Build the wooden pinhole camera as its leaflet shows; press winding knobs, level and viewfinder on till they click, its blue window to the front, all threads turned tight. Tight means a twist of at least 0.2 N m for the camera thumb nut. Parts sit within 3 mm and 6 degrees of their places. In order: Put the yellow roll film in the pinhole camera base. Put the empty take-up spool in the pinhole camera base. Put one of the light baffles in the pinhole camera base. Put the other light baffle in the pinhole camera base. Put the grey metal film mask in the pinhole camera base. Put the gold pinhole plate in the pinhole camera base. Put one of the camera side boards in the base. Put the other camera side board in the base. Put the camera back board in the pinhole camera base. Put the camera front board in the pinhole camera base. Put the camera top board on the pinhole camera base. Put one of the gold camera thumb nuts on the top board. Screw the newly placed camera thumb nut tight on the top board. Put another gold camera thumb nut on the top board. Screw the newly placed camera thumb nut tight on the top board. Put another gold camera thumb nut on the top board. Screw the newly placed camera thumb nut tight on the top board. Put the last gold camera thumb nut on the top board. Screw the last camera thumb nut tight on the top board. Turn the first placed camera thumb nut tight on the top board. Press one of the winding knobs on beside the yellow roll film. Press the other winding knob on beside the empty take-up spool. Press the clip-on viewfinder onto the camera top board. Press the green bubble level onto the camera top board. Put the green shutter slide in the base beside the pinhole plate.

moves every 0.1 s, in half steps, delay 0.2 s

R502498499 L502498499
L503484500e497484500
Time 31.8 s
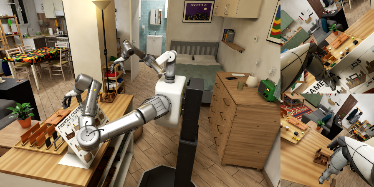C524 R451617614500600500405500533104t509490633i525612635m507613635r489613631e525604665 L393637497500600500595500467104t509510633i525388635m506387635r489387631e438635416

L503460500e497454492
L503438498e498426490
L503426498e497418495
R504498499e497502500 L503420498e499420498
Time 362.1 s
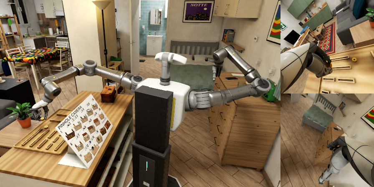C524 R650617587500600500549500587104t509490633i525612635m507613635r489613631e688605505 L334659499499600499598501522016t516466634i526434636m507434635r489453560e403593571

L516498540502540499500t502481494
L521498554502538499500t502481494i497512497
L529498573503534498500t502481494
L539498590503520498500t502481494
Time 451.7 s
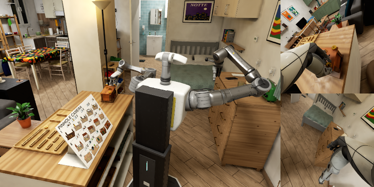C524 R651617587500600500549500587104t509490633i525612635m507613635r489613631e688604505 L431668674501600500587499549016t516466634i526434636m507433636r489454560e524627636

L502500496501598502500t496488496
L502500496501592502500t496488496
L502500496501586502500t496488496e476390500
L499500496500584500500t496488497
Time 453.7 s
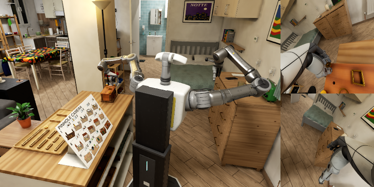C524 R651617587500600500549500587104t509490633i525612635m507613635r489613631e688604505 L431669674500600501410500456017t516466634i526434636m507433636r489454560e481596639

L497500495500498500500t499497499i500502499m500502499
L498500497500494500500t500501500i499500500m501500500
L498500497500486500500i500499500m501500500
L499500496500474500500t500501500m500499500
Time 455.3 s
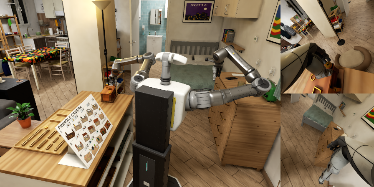C524 R651617587500600500549500587104t509490633i525612635m507613635r489613631e688604505 L432669673502600500558499419027t515471634i526427636m507427635r489457570e521592634

L500502503498414501500
L500502503498408501500
L500502503498400501500
L498502501496396501500e464576515
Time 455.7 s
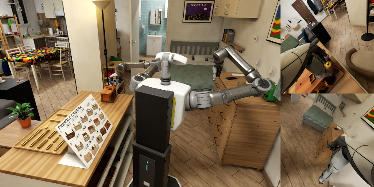C524 R651617587500600500549500587104t509490633i525612635m507613635r489613631e688604505 L432668673501600501595499468027t515471634i526427636m507427635r489457571e533609632

L497502500497392500500
L496498501497390500500e417524528
L497498500497390500500
L496498498497398500500e399488527
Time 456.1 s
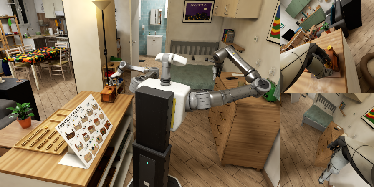C524 R651617587500600500549500587104t509490633i525612635m507613635r489613631e688605505 L432669674500600502592499539028t515471634i526427636m507427635r489457571e528625635

L497500495499434498500
L499496498
hold
L503496498499500498500
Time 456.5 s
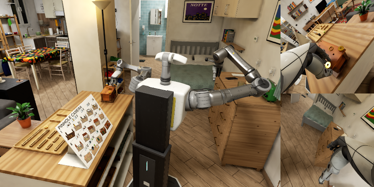C524 R650617587500600500549500587104t509490633i525612635m507613635r489613631e688604504 L431669674499600501548500588028t515471634i526427636m507427635r489457571e511624640

L500498497
hold
hold
hold
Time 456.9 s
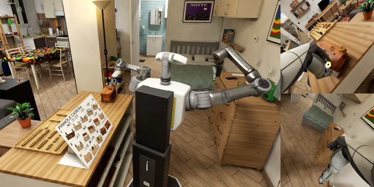C524 R651617587500600500549500587104t509490633i525612635m507613635r489613631e688604505 L432669674499600500547500589028t515471634i526427636m507427635r489457571e510624640

L500498497500502500500t501497500i500504500m500504500
L500496497502504499500t501493500i500508500m500507500
L499496498500508497500t501491500i500506500m500505500
L499496498499514498500t501496500i500506500
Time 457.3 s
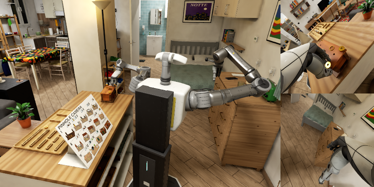C524 R651617587500600500549500587104t509490633i525612635m507613635r489613631e688604505 L432669674500600500547500588024t515469634i526429636m507430635r489457571e510624640

L499498498500526500500t500497499i499504499m500503499r500500499
L500498497501542502500t500492497i499506498m500505498r500500497e545506491
L500498497501564502500t501488496i498507497m500507497
L502498496500586500500t501488496m500506497r500500497
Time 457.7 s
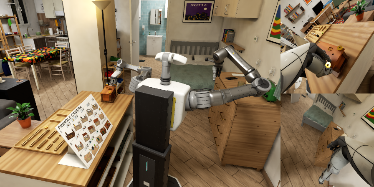C524 R651617587500600500549500587104t509490633i525612635m507613635r489613631e688604505 L431669674501600500559499581018t516467635i526433636m507432636r489457571e512625640

L502498496501598502500t501488497r500500497e579496474
L502496496501600502500t501489497r500500497
L501496494501600502500t501489497r500500497e554458479
L499496496501598502500t500489497r500499497e536430485
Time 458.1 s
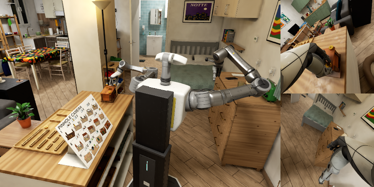C524 R651617587500600500549500587104t509490633i525612635m507613635r489613631e688605505 L432669674502600500594498533017t516466634i525433636m507433635r489457567e526625636

L499496496502592503500t500489497r500499497
L499496496502586503500t500489497r500499497
L498496494501580502500t500489497r500499498
L498496494500578500500t500489497
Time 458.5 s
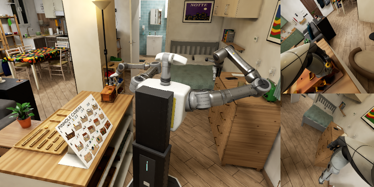C524 R651617587500600500549500587104t509490633i525612635m507613635r489613631e688605505 L432669674501600500595499467017t516466634i525433636m507433635r489456563e533611633

L498496494502580499500t500489497r500498499
L497496495502586499500t500489497
L497496495502594499500t500489497
L495496496502598499500t500489497e399466512
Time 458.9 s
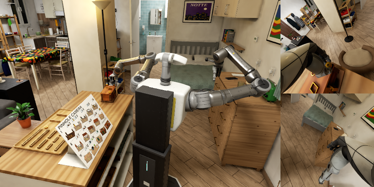C524 R651617587500600500549500587104t509490633i525612635m507613635r489613631e688605505 L432669673500600500562499422017t516466634i525432636m507433635r489454561e523590633

L496496498503600498500t500489497
L496496498502600496500t500489497e396490509
L495496496500600497500t500489497
L495496496500600497500t500489497
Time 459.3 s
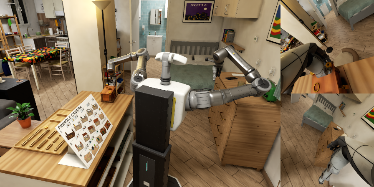C524 R651617587500600500549500587104t509490633i525612635m507613635r489613631e688604505 L431669673499600500499500400017t516466634i525432636m507433635r489453560e504583635

L498496497500600497500t500489497e419524506
L498496497500600497500t500490496m500505498
L498496497502600499500t500490497
L498496497502594499500t499490497
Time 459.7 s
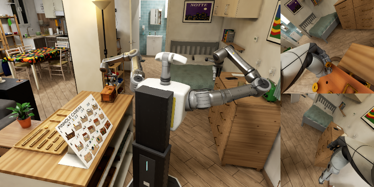C524 R651617587500600500549500587104t509490633i525612635m507613635r489613631e688604505 L431669674500600500435499424017t516465634i525432636m507433635r489453560e487586636

L499496496500562497500t499490497
L498496494t499490497
Lt499490497
L498496494500500500500t499490497
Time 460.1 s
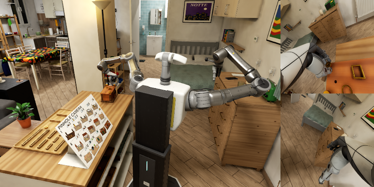C524 R651617588500600500549500587104t509490633i525612635m507613635r489613631e688604505 L431669674500600500405501468017t516465634i525432636m507433635r489453560e477593638

L500496497t499490497
Lt499490497
Lt499490497
Lt499490497
Lt499491498i499507498m500504499
L499496496500498500500t500496499i500503499m500502499
L499496496500496500500t500501500i500499500m500499500
L499496496500490500500
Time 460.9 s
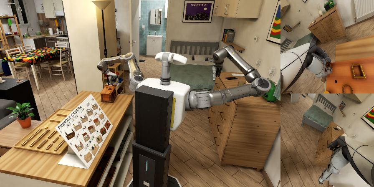C524 R651617587500600500549500587104t509490633i525612635m507613635r489613631e688604505 L431669674501600500405501468017t516466634i526432636m507433635r489453560e476594638

L502498496500480500500t500501500
L502498496500452500500t500501500i500499500m500499500
L502498496500420500500t500502500i500498500m500498500
L502496496500402500500t500503500i500497500m500497500e560460495
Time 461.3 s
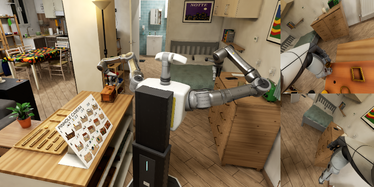C524 R650617587500600500549500587104t509490633i525612635m507613635r489613631e688604505 L431669674501600500409501458020t516467634i526430636m507431635r489453560e477593638

L504494495500398500500t500502500
L504496495500396500500r500501503e583470493
L502496496498396501500t500501500r500502506
L503496498498396501500r500503507e605496493
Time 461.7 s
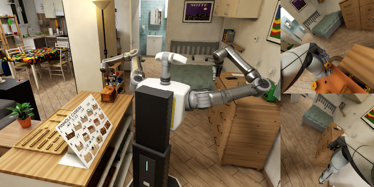C524 R651617587500600500549500587104t509490633i525612635m507613635r489613631e688604505 L431669673501600500456501410026t515470634i526427636m507428635r489453561e488586637

L502496499500396503500r500502506
L503498498500398503500r500501504e611520488
L503500498500398503500r500500503
L503498500500406503500
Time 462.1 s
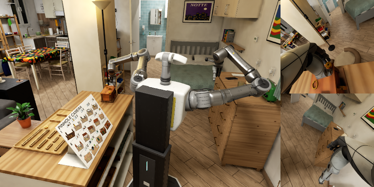C524 R651617587500600500549500587104t509490633i525612635m507613635r489613631e688604505 L431669673502600500528500404027t515470634i526427636m507428635r489457569e506584635

L501498502500414503500
L501498502500422503500
L501500502497424502500
L501502502497420502500
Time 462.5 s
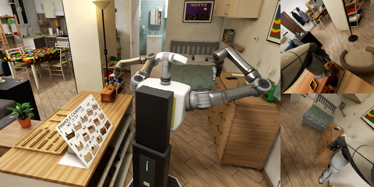C524 R651617587500600500549500587104t509490633i525612635m507613635r489613631e688604505 L431668673502600501580499441027t515470634i526427636m507428635r489456571e525592633

L500502503498412501500
L500502503498406501500
L498502501497400500500e464574515
L497502500497396500500
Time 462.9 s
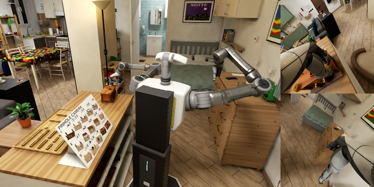C524 R651617587500600500549500587104t509490633i525612635m507613635r489613631e688604505 L432668674501600501600499495027t515470634i526427636m507427635r489456571e533613633

L496500498497394500500e422524528
L496500498497396500500
L497500500496400498500e397490528
L497498500496430498500
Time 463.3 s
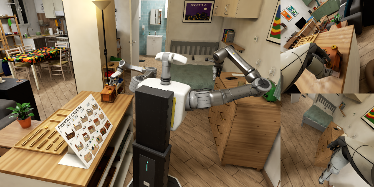C524 R651617587500600500549500587104t509490633i525612635m507613635r489613631e688604504 L432669674500600501578499563027t515470634i526427636m507427635r489456571e524624637

L498496497499468498500
hold
hold
L500498497
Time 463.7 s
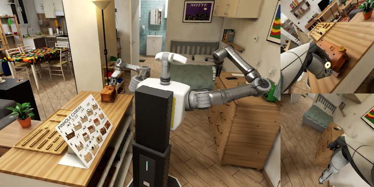C524 R650617587500600500549500587104t509490633i525612635m507613635r489613631e688604504 L431669674500600500546500589027t515470634i526427636m507427635r489456571e510623640

hold
hold
L499500498
L499500498
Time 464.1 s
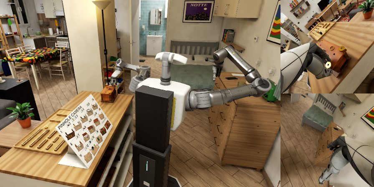C524 R651617587500600500549500587104t509490633i525612635m507613635r489613631e688604505 L431669674500600500546499589027t515470634i526427636m507427635r489456571e509623640

hold
hold
L500498497500502500500t500498501i500505500m500503500
L499498496500504500500t501495501i500507500m500507500
L499498496500508500500t501495500i500507499m500505500
